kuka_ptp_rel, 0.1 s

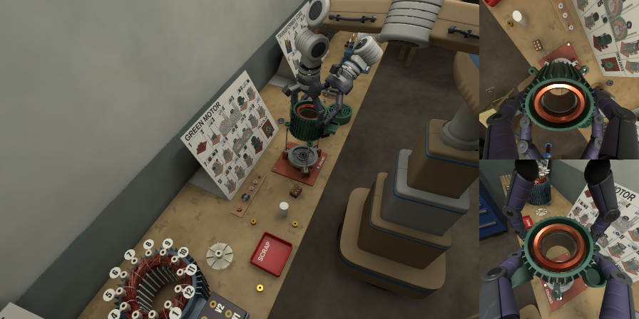R joints 58 -11 -71 63 -28 -33 152, 488 198 266, 47 66 -59, 82 -58 0, 102, tips 0 -60 147, 0 58 147. L joints 103 9 -124 54 -70 31 -79, 508 227 274, -2 -4 -100, 82 -58 0, 102, tips 0 59 147, 0 -59 147. Torso joints 677. Base. Camera 383 916 862, 32 -57 -76, -91 -40 -9

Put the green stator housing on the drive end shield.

R: PTP_REL {A1 -0.19, A2 0.20, A3 -0.11, A4 -0.01, A5 0.23, A6 0.20, A7 -0.21}
R: GRIP(87.6)
L: PTP_REL {A1 -0.39, A2 -0.42, A3 -0.17, A4 -0.58, A5 0.23, A6 0.08, A7 0.00}
L: GRIP(87.4)
